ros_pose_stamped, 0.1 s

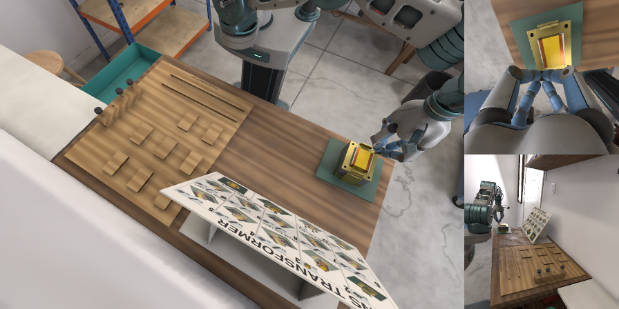R 326 549 109, 0 0 -100, -82 -57 0, 11, tips 0 -15 157, 15 0 158, 0 15 158, -15 0 157. Base. Camera 758 335 617, -37 -21 -91, -51 86 1
pose: {position: {x: 0.3257, y: 0.5487, z: 0.1087}, orientation: {x: 0.886, y: -0.464, z: 0.000, w: 0.002}}
gripper: {position: 0.0108}
thumb: {thumb_x: 0.0000, thumb_y: -0.0149, thumb_z: 0.1575}
index: {index_x: 0.0154, index_y: 0.0000, index_z: 0.1578}
middle: {middle_x: 0.0000, middle_y: 0.0149, middle_z: 0.1578}
ring: {ring_x: -0.0151, ring_y: 0.0000, ring_z: 0.1574}
base: {forward: 0.0000, left: 0.0000, turn_left: 0.000}

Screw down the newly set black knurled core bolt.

pose: {position: {x: 0.3256, y: 0.5479, z: 0.1075}, orientation: {x: 0.958, y: -0.286, z: 0.001, w: 0.002}}
gripper: {position: 0.0106}
thumb: {thumb_x: 0.0000, thumb_y: -0.0146, thumb_z: 0.1574}
index: {index_x: 0.0148, index_y: 0.0000, index_z: 0.1579}
middle: {middle_x: 0.0000, middle_y: 0.0145, middle_z: 0.1574}
ring: {ring_x: -0.0150, ring_y: 0.0000, ring_z: 0.1578}
base: {forward: -0.0001, left: 0.0000, turn_left: 0.000}
